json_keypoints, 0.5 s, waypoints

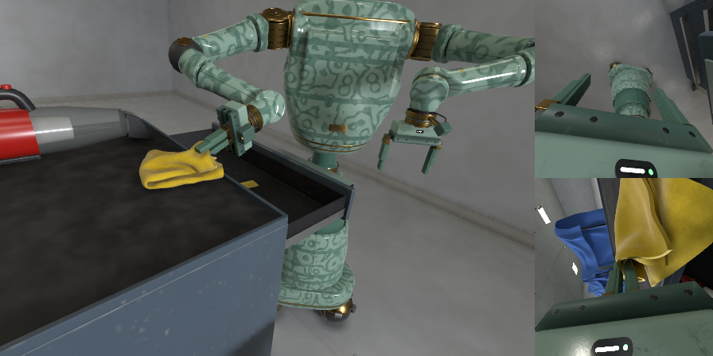R 539 -348 1018, 75 -58 -33, -30 14 -94, 6. L 360 149 954, 0 0 -100, 0 -100 0, 110. Camera 1074 -196 1241, -89 -2 -45, -6 100 8
{"right": {"points": [448.9, -278.9, 1057.5, 542.8, -349.7, 1030.5, 535.0, -346.2, 1006.4]}, "left": {"points": [360.5, 149.6, 1073.7, 360.4, 84.2, 953.9, 360.4, 214.2, 953.4]}}

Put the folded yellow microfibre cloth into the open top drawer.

{"right": {"points": [436.6, -274.7, 1044.9, 530.1, -346.2, 1018.9, 523.9, -342.6, 997.0]}, "left": {"points": [360.3, 149.6, 1073.8, 360.3, 84.1, 954.0, 360.3, 214.1, 953.5]}}
